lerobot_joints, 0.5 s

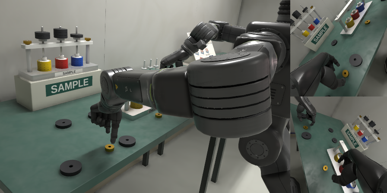R joints 94 20 -90 125 57 -78 72, 346 58 1003, 0 -1 -100, 80 60 -1, 28, tips 15 17 124, 15 77 126, 6 43 75, -10 40 66, -22 40 59. L joints 92 102 -107 124 86 -39 -10, 328 392 909, 0 0 -100, -87 49 0, 27, tips 15 -17 124, 16 -76 125, 6 -44 75, -10 -40 66, -21 -39 60. Torso joints 308. Base. Camera -119 847 1272, 55 -76 -35, -79 -61 9
{"right_j1.pos": 93.7, "right_j2.pos": 19.6, "right_j3.pos": -89.5, "right_j4.pos": 125.2, "right_j5.pos": 57.3, "right_j6.pos": -77.6, "right_j7.pos": 72.5, "right_grip.pos": 29, "right_thumb_x.pos": 14.9, "right_thumb_y.pos": 17.2, "right_thumb_z.pos": 124.5, "right_index_x.pos": 15.2, "right_index_y.pos": 76.7, "right_index_z.pos": 125.5, "right_middle_x.pos": 6.2, "right_middle_y.pos": 43.2, "right_middle_z.pos": 74.6, "right_ring_x.pos": -9.9, "right_ring_y.pos": 40.2, "right_ring_z.pos": 65.8, "right_little_x.pos": -21.5, "right_little_y.pos": 39.5, "right_little_z.pos": 59.5, "left_j1.pos": 91.7, "left_j2.pos": 102.3, "left_j3.pos": -107.0, "left_j4.pos": 123.7, "left_j5.pos": 86.5, "left_j6.pos": -39.5, "left_j7.pos": -10.1, "left_grip.pos": 29, "left_thumb_x.pos": 15.3, "left_thumb_y.pos": -17.3, "left_thumb_z.pos": 124.5, "left_index_x.pos": 15.6, "left_index_y.pos": -76.0, "left_index_z.pos": 125.5, "left_middle_x.pos": 6.3, "left_middle_y.pos": -43.6, "left_middle_z.pos": 74.6, "left_ring_x.pos": -10.0, "left_ring_y.pos": -40.0, "left_ring_z.pos": 65.7, "left_little_x.pos": -21.2, "left_little_y.pos": -38.5, "left_little_z.pos": 59.6, "t1.pos": 308.3, "forward.pos": 0.0, "left.pos": 0.0, "turn_left.pos": 0.0}

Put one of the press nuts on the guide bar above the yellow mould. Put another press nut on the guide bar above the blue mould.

{"right_j1.pos": 83.5, "right_j2.pos": 16.5, "right_j3.pos": -99.4, "right_j4.pos": 117.8, "right_j5.pos": 41.8, "right_j6.pos": -70.2, "right_j7.pos": 74.0, "right_grip.pos": 29, "right_thumb_x.pos": 15.0, "right_thumb_y.pos": 17.4, "right_thumb_z.pos": 124.5, "right_index_x.pos": 15.1, "right_index_y.pos": 76.1, "right_index_z.pos": 125.7, "right_middle_x.pos": 6.2, "right_middle_y.pos": 43.2, "right_middle_z.pos": 74.7, "right_ring_x.pos": -9.9, "right_ring_y.pos": 40.2, "right_ring_z.pos": 65.6, "right_little_x.pos": -21.2, "right_little_y.pos": 39.5, "right_little_z.pos": 58.8, "left_j1.pos": 93.4, "left_j2.pos": 100.9, "left_j3.pos": -114.2, "left_j4.pos": 122.0, "left_j5.pos": 83.3, "left_j6.pos": -34.6, "left_j7.pos": -9.7, "left_grip.pos": 29, "left_thumb_x.pos": 15.3, "left_thumb_y.pos": -17.5, "left_thumb_z.pos": 124.5, "left_index_x.pos": 15.6, "left_index_y.pos": -76.2, "left_index_z.pos": 125.5, "left_middle_x.pos": 6.3, "left_middle_y.pos": -43.6, "left_middle_z.pos": 74.7, "left_ring_x.pos": -10.0, "left_ring_y.pos": -40.0, "left_ring_z.pos": 65.7, "left_little_x.pos": -21.0, "left_little_y.pos": -38.4, "left_little_z.pos": 59.6, "t1.pos": 309.2, "forward.pos": 0.0, "left.pos": 0.0, "turn_left.pos": 0.0}
